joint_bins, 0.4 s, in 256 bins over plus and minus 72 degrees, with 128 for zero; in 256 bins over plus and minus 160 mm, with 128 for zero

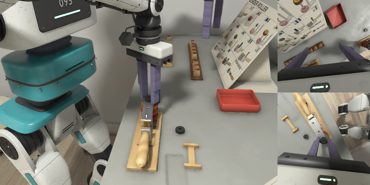R joints 113 5 -111 98 -68 69 12, 382 31 910, 0 0 -100, -95 31 0, 34. L joints 96 58 -73 92 -86 112 -144, 466 348 1031, 0 0 -100, 0 -100 0, 128. Torso joints 327. Base. Camera 665 -502 1272, -44 74 -50, 87 49 -4

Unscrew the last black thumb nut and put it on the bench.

139 123 117 128 140 118 215 67 128 128 128 128 128 128 128 255 128 128 128 128
